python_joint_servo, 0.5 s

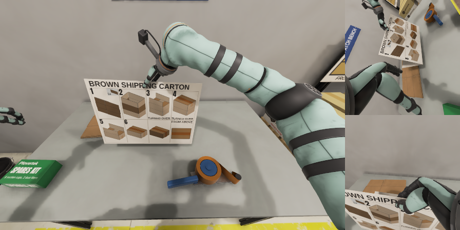R joints 101 33 -54 86 98 -86 129, 549 102 370, -8 71 -70, 95 -15 -26, 0, tips 11 31 104, 18 39 105, 3 43 103. L joints -32 85 73 116 136 -95 -4, 346 453 345, 24 25 -94, -71 71 1, 81, tips 13 10 103, 18 -89 104, 3 -90 105. Torso joints 231. Base. Head 0 33. Camera 156 2 564, 75 0 -66, 0 -100 0
right.servo_j([1.762, 0.582, -0.950, 1.500, 1.706, -1.503, 2.260])
right.gripper.move(0.000)
right.move_thumb(0.011, 0.031, 0.104)
right.move_index(0.018, 0.039, 0.105)
right.move_middle(0.003, 0.043, 0.103)
left.servo_j([-0.559, 1.486, 1.274, 2.033, 2.378, -1.663, -0.062])
left.gripper.move(0.081)
left.move_thumb(0.013, 0.010, 0.103)
left.move_index(0.018, -0.089, 0.104)
left.move_middle(0.003, -0.090, 0.105)
torso.move(0.231)
base.move(0.000, 0.000, 0.000)
head.move(0.000, 0.574)

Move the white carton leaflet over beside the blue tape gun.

right.servo_j([1.647, 0.849, -0.886, 1.583, 1.779, -1.512, 2.167])
right.move_thumb(0.018, 0.059, 0.089)
right.move_index(0.015, 0.019, 0.092)
right.move_middle(0.004, 0.034, 0.098)
left.servo_j([-0.559, 1.484, 1.274, 2.032, 2.378, -1.664, -0.063])
head.move(0.002, 0.574)
